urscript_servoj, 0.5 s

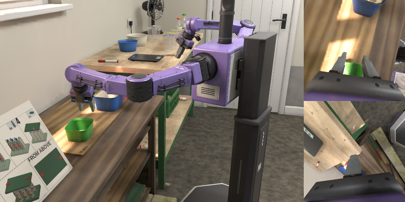R joints 152 75 49 134 -57 -91 2, 437 -250 983, 41 9 -91, -90 20 -39, 0. L joints 76 79 104 87 81 92 -87, 524 432 859, 18 -38 -91, -91 -42 0, 48. Torso joints 644. Base. Camera -513 1414 1411, 53 -77 -35, -83 -56 -1
servoj([2.6455, 1.3165, 0.8477, 2.3317, -1.0001, -1.5818, 0.0433]) # right
rq_move(255) # right
servoj([1.3333, 1.3861, 1.8135, 1.5235, 1.4202, 1.6080, -1.5267]) # left
rq_move(124) # left
set_torso([0.644])
set_base([0.000, 0.000, 0.0000])

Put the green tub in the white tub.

servoj([2.6450, 1.3169, 0.8472, 2.3314, -1.0018, -1.5812, 0.0427]) # right
servoj([1.3164, 1.4727, 1.7440, 1.4115, 1.4418, 1.6048, -1.7022]) # left
set_base([0.000, 0.000, 0.0001])
